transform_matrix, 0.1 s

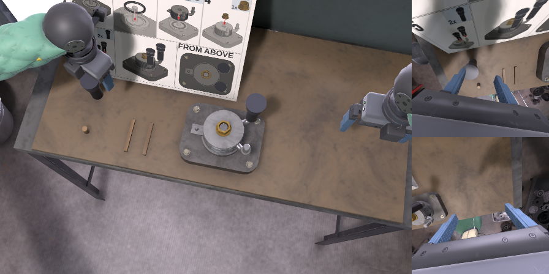R 575 -536 225, 0 0 -100, -22 -98 0, 106. L 741 38 134, 0 -1 -100, -61 -80 1, 64. Camera 319 -196 1047, 29 -1 -96, -2 -100 1
right matrix: 0.976 -0.217 -0.002 0.575 -0.217 -0.976 -0.004 -0.536 -0.001 0.004 -1.000 0.225; gripper: 0.106
left matrix: 0.795 -0.606 -0.004 0.741 -0.606 -0.795 -0.007 0.038 0.002 0.008 -1.000 0.134; gripper: 0.064

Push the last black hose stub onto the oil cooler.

right matrix: 0.976 -0.217 -0.002 0.575 -0.217 -0.976 -0.003 -0.536 -0.002 0.004 -1.000 0.225
left matrix: 0.801 -0.599 -0.001 0.746 -0.599 -0.801 0.003 0.058 -0.003 -0.002 -1.000 0.128
